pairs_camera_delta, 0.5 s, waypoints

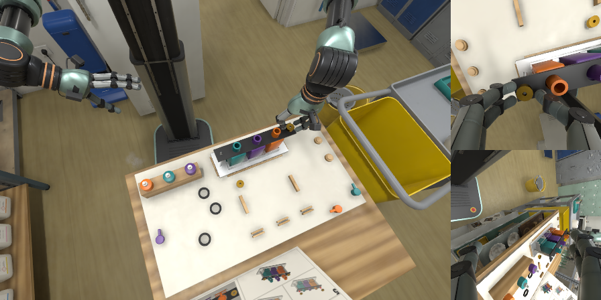R -291 -152 585, 71 12 70, 68 -37 -63, 126, tips 0 -75 146, 12 74 147, -12 74 147. L 204 -77 629, -6 39 92, -99 6 -8, 27, tips 0 22 146, 12 -22 147, -12 -21 146. Base. Camera 692, 5 -38 -92

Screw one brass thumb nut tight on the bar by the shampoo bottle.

R: position x=+0 y=+0 z=+0 thumb thumb_x=+0 thumb_y=+0 thumb_z=+0 index index_x=+0 index_y=+0 index_z=+0 middle middle_x=+0 middle_y=+0 middle_z=+0 | L: position x=+0 y=+1 z=+2 rotation rx=+1.4 ry=-8.1 rz=-19.9 grip=+1 thumb thumb_x=+0 thumb_y=+0 thumb_z=+0 index index_x=+0 index_y=+0 index_z=+0 middle middle_x=+0 middle_y=+1 middle_z=+0 | base forward=+0 left=+0 turn_left=+0.0
